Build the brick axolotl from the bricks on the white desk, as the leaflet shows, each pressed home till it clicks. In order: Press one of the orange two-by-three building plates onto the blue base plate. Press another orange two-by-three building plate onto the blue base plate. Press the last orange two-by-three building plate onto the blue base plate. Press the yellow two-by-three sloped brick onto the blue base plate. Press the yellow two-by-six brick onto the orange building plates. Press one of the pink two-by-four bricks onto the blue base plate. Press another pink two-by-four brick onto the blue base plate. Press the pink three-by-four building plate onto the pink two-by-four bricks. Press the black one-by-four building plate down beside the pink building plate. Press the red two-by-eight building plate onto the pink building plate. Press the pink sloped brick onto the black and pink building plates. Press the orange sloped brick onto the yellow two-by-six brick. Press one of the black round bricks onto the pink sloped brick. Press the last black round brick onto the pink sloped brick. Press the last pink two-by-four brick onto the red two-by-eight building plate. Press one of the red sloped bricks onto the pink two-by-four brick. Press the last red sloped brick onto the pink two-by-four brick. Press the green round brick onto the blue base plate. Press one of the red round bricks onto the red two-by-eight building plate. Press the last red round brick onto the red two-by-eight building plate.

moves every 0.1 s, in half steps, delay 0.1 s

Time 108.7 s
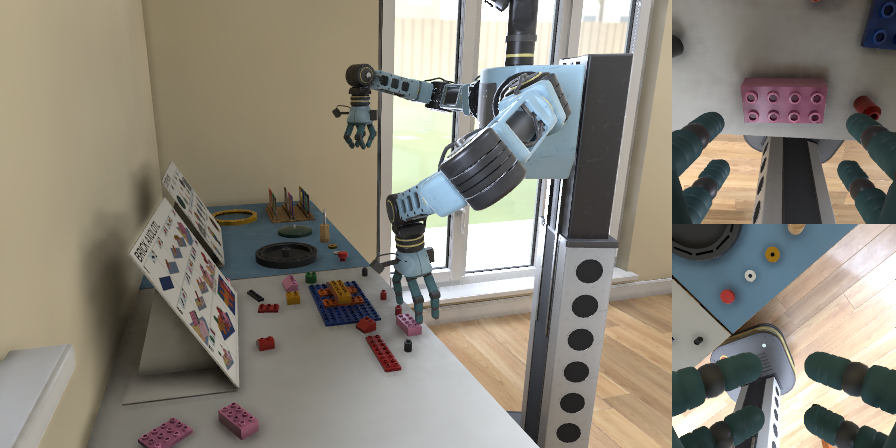C516 R521546633502600499542500591022t519481609i519519609m481520609r481480609e588509665 L545615497513599504470500595072t519545631i519457632m481457632r481543632e556529428

L502530500t500504500
L502520500
hold
hold
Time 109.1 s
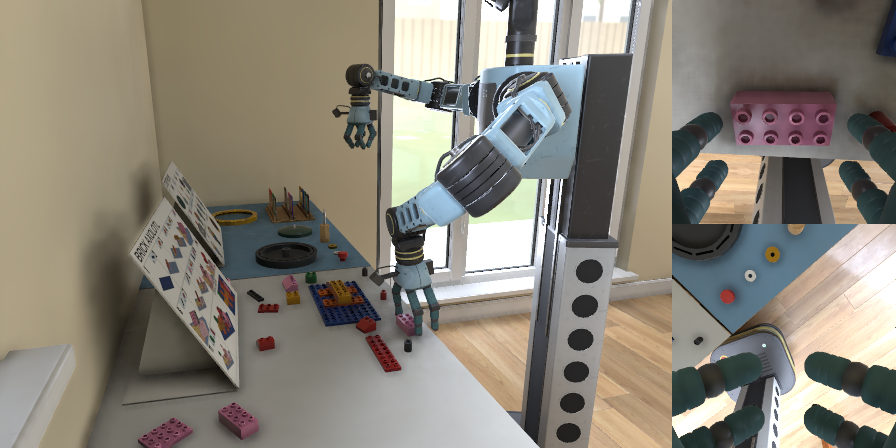C516 R521546633502600499542500591022t519481609i519519609m481520609r481480609e588509665 L545620497513599504470500595081t519549631i519452631m481451631r481548631e556531429

hold
Lt500495500i500507500m500507500r500493500
Lt500489500i500513500m500513500r500487500
L502500498t500489500i500513500m500513500r500487500
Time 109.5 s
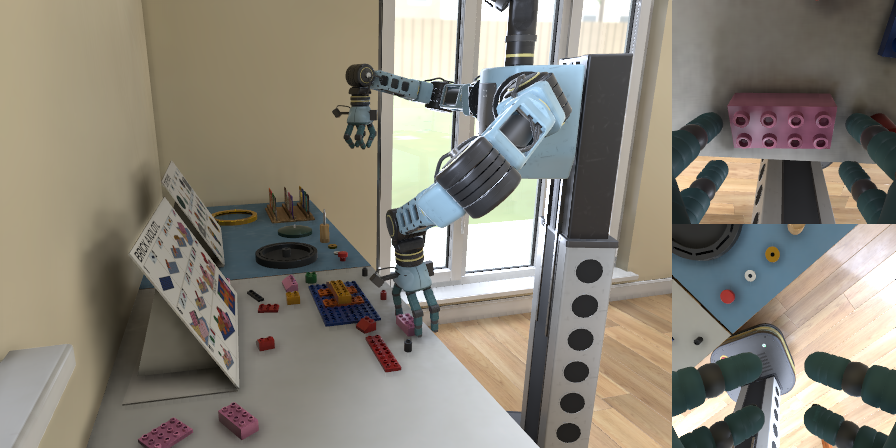C516 R521546634502600499542500591022t519481609i519519609m481520609r481480609e588509665 L545620497513599504470500595071t519544631i519457631m481456631r481543631e556531429

Lt500489500i500511500m500512500r500489500
Lt500495500i500505500m500505500r500495500
Lt500499500i500502500m500501500r500499500
Lt500490499i500518498m500514498r500486498
Lt500480496i500533492m500529492r500471492
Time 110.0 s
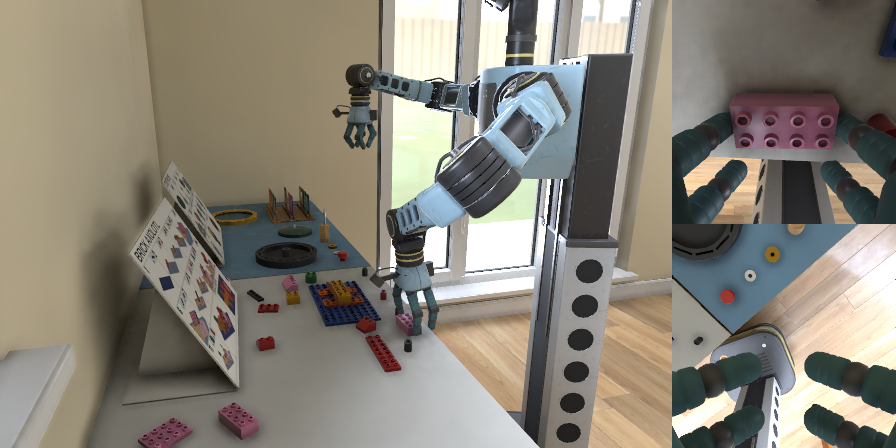C516 R521546634502600499542500591022t519481609i519519609m481520609r481480609e588509665 L545620497513599504470500595060t519538631i519462631m481466631r481534631e556531429

Lt500472493i500542486m500537486r500463486
Lt500474494i500539487m500525490r500475490
Lt500476494i500536489m500508497r500492497
L502496500t500482497i500528494m500494504r500505504
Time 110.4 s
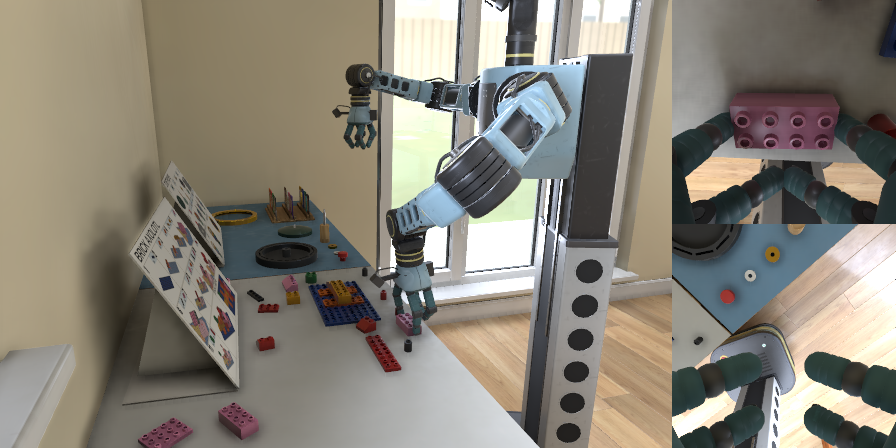C516 R521546633502600499542500591022t519481609i519519609m481520609r481480609e588509665 L545620497513599504470500595057t519536631i519463631m481494623r481506623e556531429

L502488500t500486498i500522496m500489505r500510505
L500478500t500489499i500517497m500487505r500513505
L500470498t500492500i500514499m500487504r500513504
L500462498t500493500i500512499m500489503r500511503
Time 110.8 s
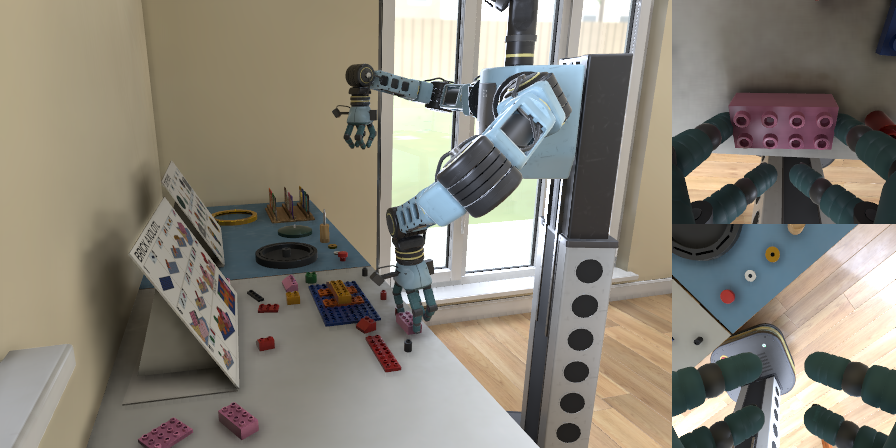C516 R521546633502600499542500591022t519481609i519519609m481520609r481480609e588509665 L545618497513599504470500595058t519537631i519462631m481484628r481516628e556530428

L502458500t500494500i500511499m500492502r500509502
L502468500t500493499i500512498m500496500r500504500
Lt500489499i500518498m500503499r500497499
Lt500485498i500523496m500510497r500490497
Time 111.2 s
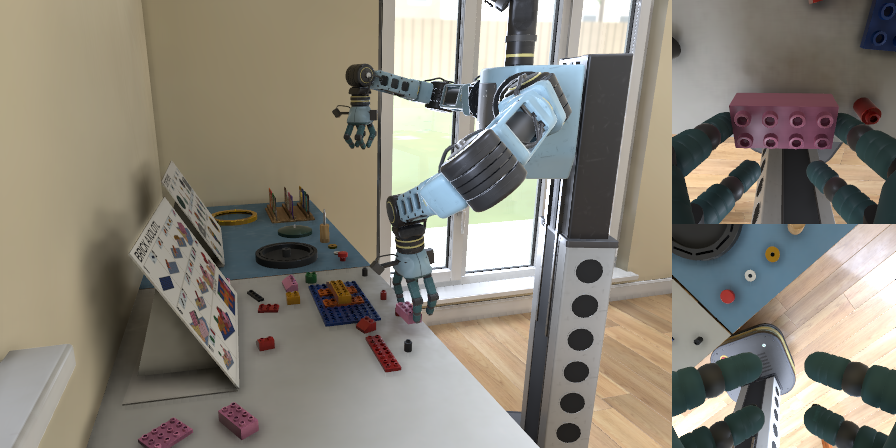C516 R521546633502600499542500591022t519481609i519519609m481520609r481480609e588509665 L545612497513599504470500595059t519537631i519462631m481475630r481525630e557528427

Lt500484498i500526495m500512497r500488497
Li500524495
Lt500487498i500521496m500501500r500499500
L501494510500506500500t500491499i500515498m500493502r500507502
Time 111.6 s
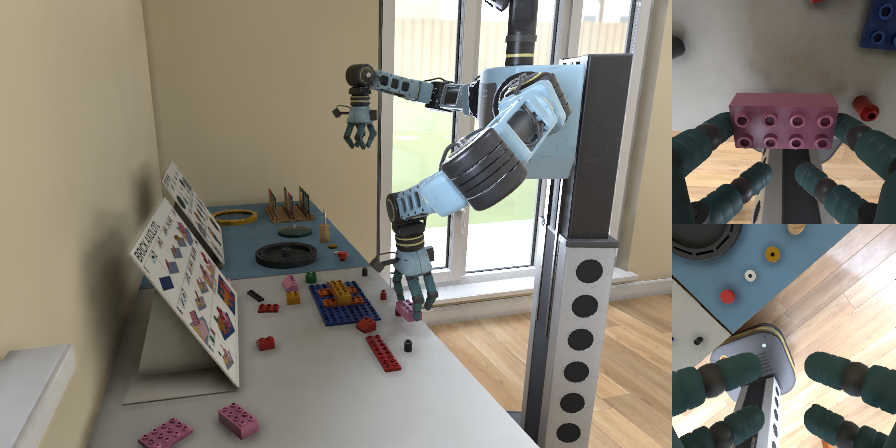C516 R521546633502600499542500591022t519481609i519519609m481520609r481480609e588509665 L545612497513599504470500595058t519537631i519463631m481486627r481514628e557528427

L501484526500514500500t500492499i500513498m500490502r500510502e474500519
L501480546500530500500t500494499i500511499m500490502r500510502
L501482566500548500500i500510499m500492501r500507501
L501488578500566500500t500491499i500516498m500499500r500501500
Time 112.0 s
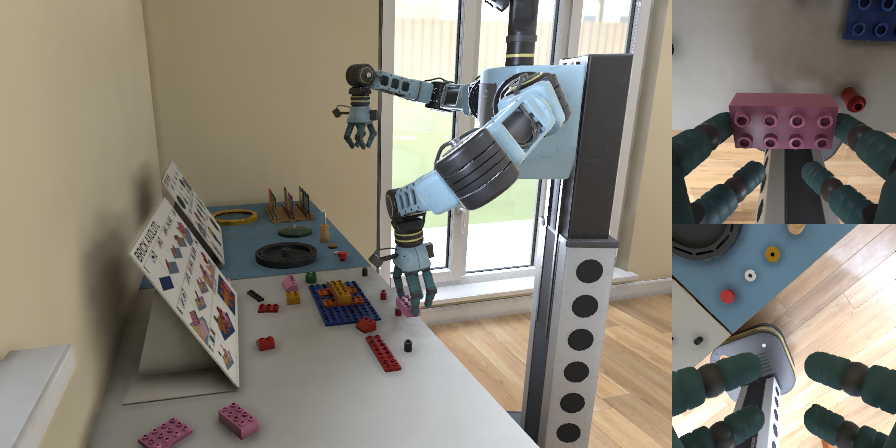C516 R521546633502600500542500591022t519481609i519519609m481520609r481480609e588509665 L545610501513599503480500598059t519537631i519462631m481477630r481523630e551529432

L502492584500578500500t500487498i500521496m500507498r500493498
L502494584500586500500t500482497i500528494m500515496r500485496
L503494582500590500500i500528494m500514496
L503494578502592500500t500484498i500525495m500507498r500494498
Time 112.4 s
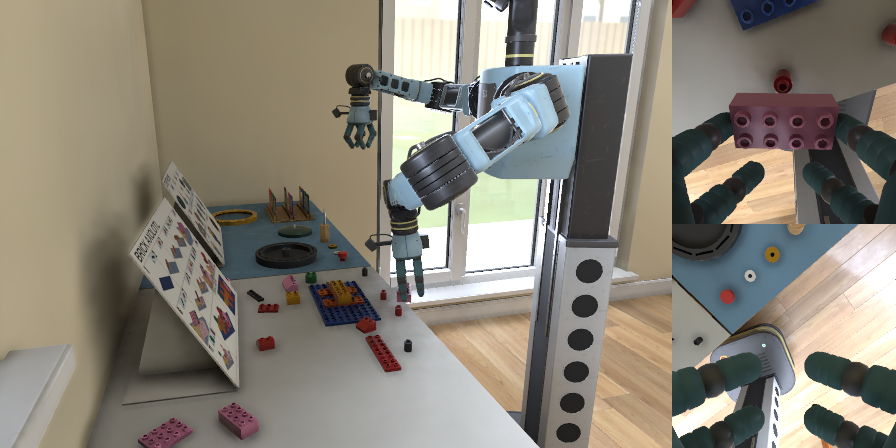C516 R520546634502600500542500591022t519481609i519519609m481520609r481480609e588509665 L545609515514599496524500597058t519537631i519463631m481484628r481516628e540532447

L503496578502592500500t500488499i500520497m500497502r500504502
L503496578502592500500t500490499i500516498m500491503r500509503
L501496582502592500500t500492499i500514498m500489503r500511503
L501494582502588500500t500493500i500512499m500490502r500510502
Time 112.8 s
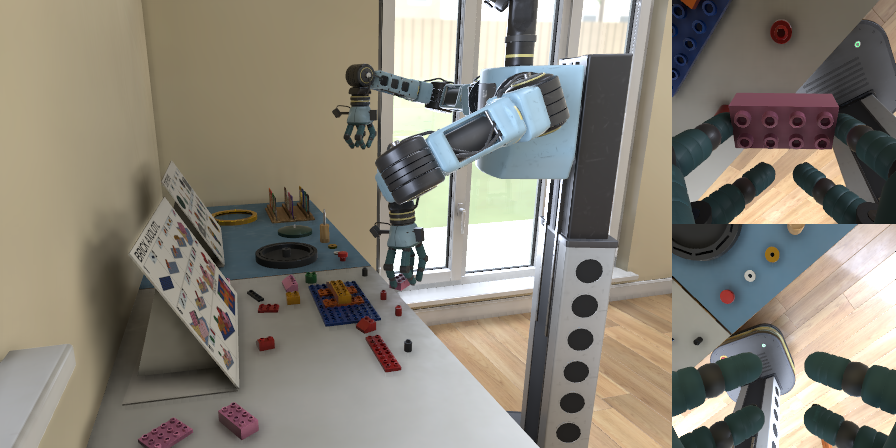C516 R521546634502600500542500591022t519481609i519519609m481520609r481480609e588509665 L544608529511599490570500571058t519537631i519462631m481483629r481517629e533533463

L503494582502580500500t500494500i500510499m500492501r500508501
L502494574502568502500t500492499i500513498m500498500r500502500
L501496564500552502500t500488499i500519497m500505499r500494499
L501496546500534502500t500483498i500526495m500513497r500486497
